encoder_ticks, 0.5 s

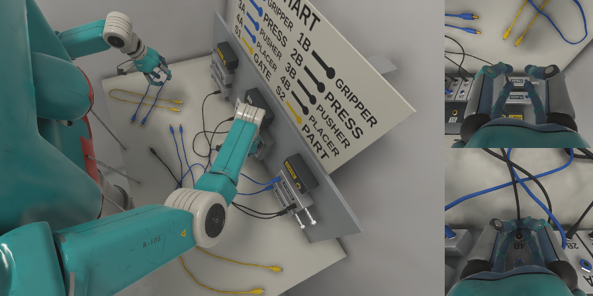R joints 45 3 -43 55 28 -80 0, 503 -65 79, 13 -1 -99, 71 70 9, 7, tips 0 -7 121, 8 0 122, 0 13 124, -13 0 124. L joints -9 26 -18 132 11 -91 -17, 332 280 162, 43 -1 -90, -64 70 -31, 31, tips 0 22 123, 22 0 123, 0 -22 123, -22 0 123. Torso joints 681. Base. Camera 237 -331 764, 26 40 -88, 91 -40 9
2558,2087,1553,2677,2372,1136,2051,7,0,-7,121,8,0,122,0,13,124,-13,0,124,1948,2342,1842,3554,2176,1014,1854,31,0,22,123,22,0,123,0,-22,123,-22,0,123,681,0,0,2048

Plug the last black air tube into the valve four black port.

2581,2078,1562,2630,2379,1155,2033,0,0,6,113,-12,0,108,0,-13,107,14,0,107,1950,2341,1842,3552,2176,1014,1854,31,0,23,123,22,0,123,0,-22,123,-22,0,123,681,0,0,2048
